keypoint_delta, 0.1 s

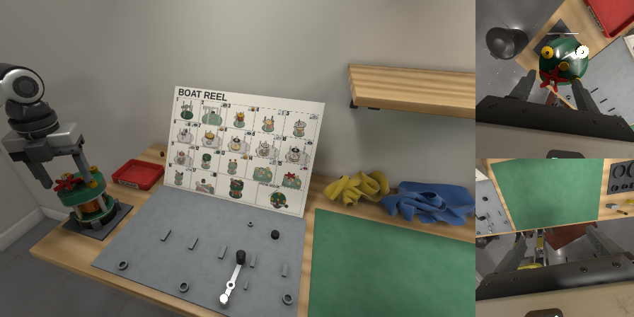R 396 120 159, 0 100 0, 97 0 -23, 110. L -373 332 387, -1 100 0, 96 1 27, 67. Base. Head 13 36. Camera 482, 0 58 81, 100 0 0

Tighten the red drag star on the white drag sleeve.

R500500500 L499500503480500534520500462 B500500500
